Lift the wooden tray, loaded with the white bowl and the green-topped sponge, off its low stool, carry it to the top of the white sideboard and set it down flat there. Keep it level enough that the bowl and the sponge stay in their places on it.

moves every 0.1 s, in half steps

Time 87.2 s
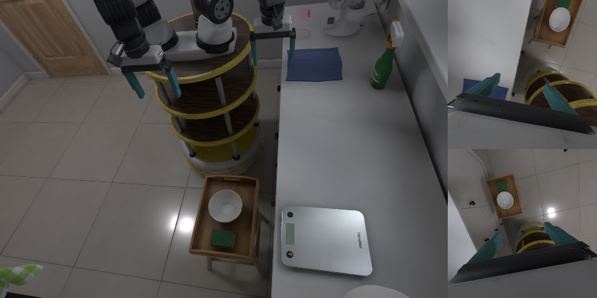C552 R425621398500600500401500515110e394527477 L514640445500600500401500515110e493518511

R498498502 L499498504
R498504502 L492498501
R498512502 L484496499
R498524500 L469498495
R498538498500500500492 L454502492500500500492
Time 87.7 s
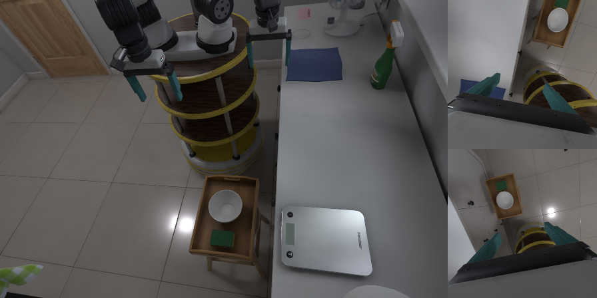C552 R425626398500600500401500515102e394528476 L510640443500600500401500515102e492517510

R498556498498500500500 L440512482498500500500
R497570496496500501490 L430522471496500501490e403488429
R497578494494500499500 L430536459494500501500e389496409
R497586492492500499487 L437552450492500501487
R499588492488500502500 L448564444488500502500
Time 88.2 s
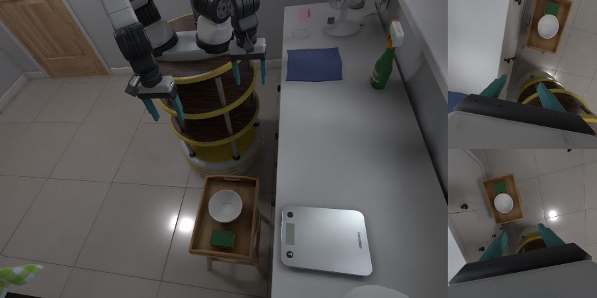C552 R425647396499600495401500515079e396532469 L492651432500600496401501515079e469516491

R499590492486500502487 L461574440486500502487
R499588492484500503500 L473578440482500503500
R498588490482500503488 L481580438480500503488
R499578492482500503500 L489572445483500505500
R499566494486500500500 L494558452485500505500
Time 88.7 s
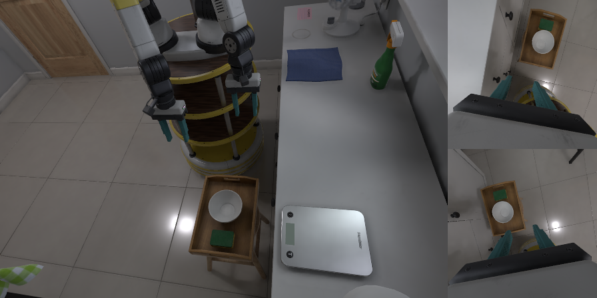C552 R425671393497598481401500515054e405539463 L487673416497598483401500515054e471526466

R499556494486500500500 L497550458484500503500
R497552494486500502491 L498548462484500503491
R499550494488500502500 L498544464486500502500
R497550494488500502500 L498542462486500502500
R497552494488500502497 L495544460484500503497
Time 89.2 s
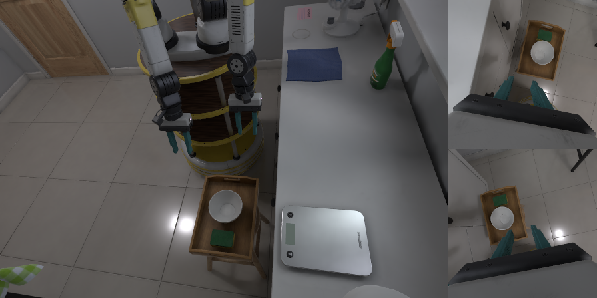C552 R424687391495595470401500515042e416546459 L486687405496596471401500515042e494538457

R499566494486500502500 L498556452482500503500
R496580490482500503500 L496570440480500503500
R495586485482500503500 L495578434480500503500
R497588482482500503500 L495580436480500503500e579624464
R497588482484500501500 L495580438482500503500e564626469
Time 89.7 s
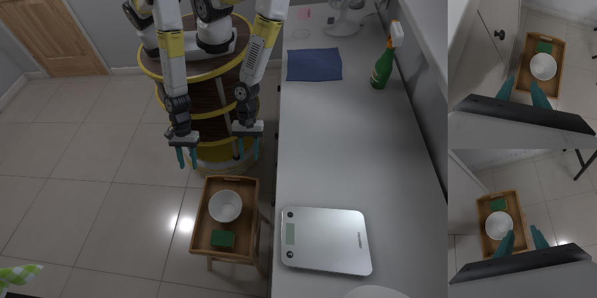C552 R424710387493590457401500515042e438567455 L484709389493590457401500515042e519566447

R495586483486500500500 L498582440486500502500e544620470
R494588479490500502500 L498584441488500500500
R496588476492498501500 L498584443490500500500
R494582477 L499582447
R494576477 L500578451
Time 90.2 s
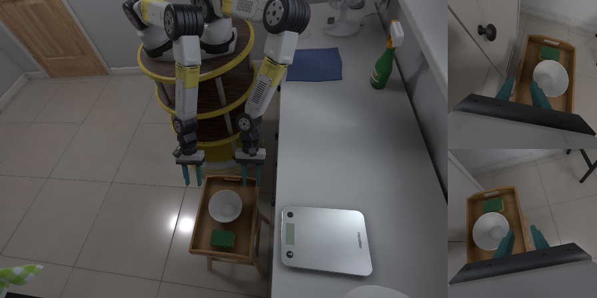C552 R423734380493587451401500515042e446594450 L484733374492587451401500515042e523596438

R496568476 L499568460
R496558478 L501558467e487568486
R497546482 L500546474
R496536487 L501536480
R496524490 L500526486
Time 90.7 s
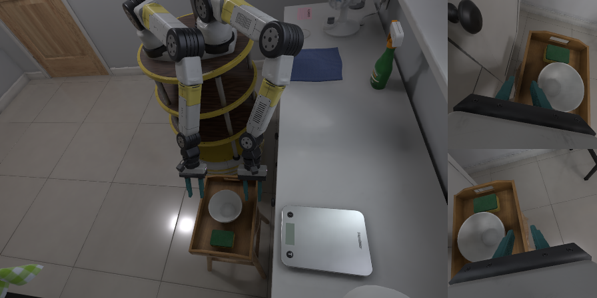C552 R422748374493587451401500515042e443610445 L484747366492587451401500515042e520612433

R499514494 L501516492
R500506498 L501506496
hold
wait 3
R500496502
L498496502
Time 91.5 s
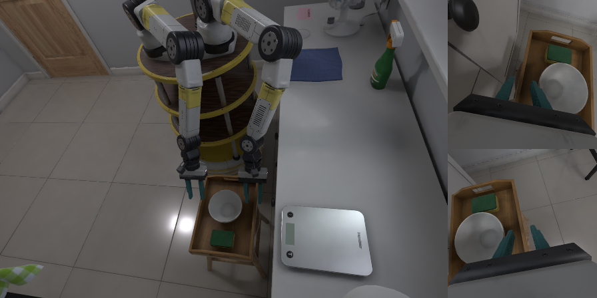C552 R422749374493587450401500515042e443612445 L484749365493587451401500515042e519614433

R498496502
hold
hold
hold
R500508498 L500506498
R499518492 L499518492
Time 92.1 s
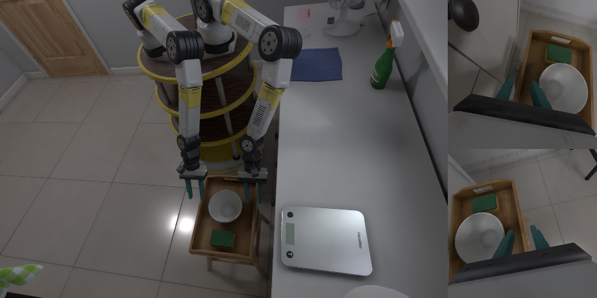C552 R422750373493587450401500515042e443612445 L484750364493587451401500515042e518615433

R497534484 L497534484
R498546478 L496544478
R496548476 L496546476
R496544478 L496542478
R495536483 L497536482
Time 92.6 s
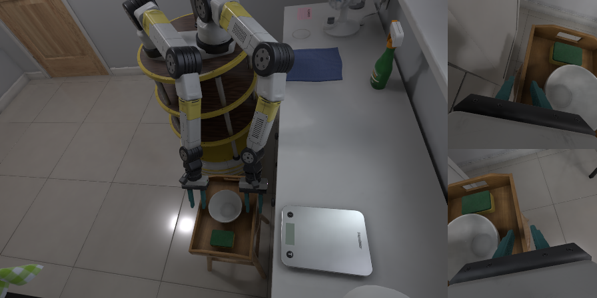C552 R422762367493587451401500515042e437625443 L483761358492587451401500515042e512626430

R498528486 L498528486
R499518492 L498518490
R499510496 L497510496
R498504498
L500500500
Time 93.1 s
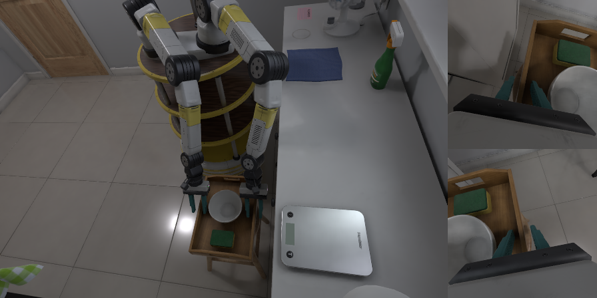C552 R421767365493587451401500515042e435632442 L483767356492587451401500515042e509631429

hold
R498498502500500500460 L498498502500500500460
R498498502500500500460 L498496502500500500460
R500498502500502500460 L498496502500500500460
L500498502500500500466
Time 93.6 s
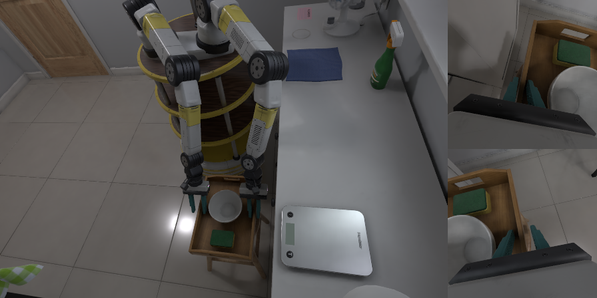C552 R421767365492587451401500515042e435632443 L483767356492587451401500515012e509631429

hold
R498498500500498500471
hold
hold
R496498503500500500500
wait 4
